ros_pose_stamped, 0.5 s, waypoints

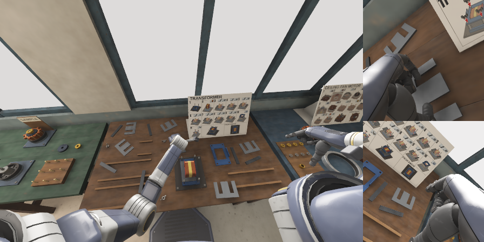R 284 -485 1118, 0 0 -100, 100 8 0, 72, tips 15 -12 123, 15 105 124, 6 43 74, -10 40 66, -21 39 60. L 519 -29 810, -2 0 -100, -99 -14 2, 28, tips 16 -17 107, 16 -77 108, 7 -43 74, -10 -40 66, -21 -39 59. Base. Camera 110 -10 1540, 65 -7 -76, -10 -99 0
right_pose: {position: {x: 0.2842, y: -0.4846, z: 1.1184}, orientation: {x: 0.678, y: 0.735, z: 0.002, w: 0.000}}
right_gripper: {position: 0.0717}
right_thumb: {thumb_x: 0.0153, thumb_y: -0.0124, thumb_z: 0.1230}
right_index: {index_x: 0.0154, index_y: 0.1053, index_z: 0.1239}
right_middle: {middle_x: 0.0060, middle_y: 0.0434, middle_z: 0.0743}
right_ring: {ring_x: -0.0098, ring_y: 0.0401, ring_z: 0.0659}
right_little: {little_x: -0.0212, little_y: 0.0389, little_z: 0.0597}
left_pose: {position: {x: 0.5187, y: -0.0291, z: 0.8102}, orientation: {x: 0.754, y: -0.657, z: -0.008, w: 0.009}}
left_gripper: {position: 0.0283}
left_thumb: {thumb_x: 0.0161, thumb_y: -0.0169, thumb_z: 0.1069}
left_index: {index_x: 0.0160, index_y: -0.0769, index_z: 0.1075}
left_middle: {middle_x: 0.0067, middle_y: -0.0434, middle_z: 0.0737}
left_ring: {ring_x: -0.0101, ring_y: -0.0399, ring_z: 0.0657}
left_little: {little_x: -0.0210, little_y: -0.0389, little_z: 0.0594}
base: {forward: 0.0000, left: 0.0000, turn_left: 0.000}

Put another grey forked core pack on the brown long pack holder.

right_gripper: {position: 0.0715}
right_thumb: {thumb_x: 0.0154, thumb_y: -0.0124, thumb_z: 0.1232}
right_index: {index_x: 0.0151, index_y: 0.1053, index_z: 0.1237}
right_middle: {middle_x: 0.0059, middle_y: 0.0430, middle_z: 0.0751}
right_ring: {ring_x: -0.0097, ring_y: 0.0402, ring_z: 0.0665}
right_little: {little_x: -0.0206, little_y: 0.0389, little_z: 0.0600}
left_pose: {position: {x: 0.5187, y: -0.0281, z: 0.7997}, orientation: {x: 0.754, y: -0.657, z: -0.013, w: 0.016}}
left_gripper: {position: 0.0280}
left_thumb: {thumb_x: 0.0157, thumb_y: -0.0166, thumb_z: 0.1071}
left_index: {index_x: 0.0159, index_y: -0.0770, index_z: 0.1075}
left_middle: {middle_x: 0.0067, middle_y: -0.0434, middle_z: 0.0738}
left_ring: {ring_x: -0.0101, ring_y: -0.0399, ring_z: 0.0659}
left_little: {little_x: -0.0216, little_y: -0.0389, little_z: 0.0594}
base: {forward: 0.0001, left: 0.0000, turn_left: 0.000}
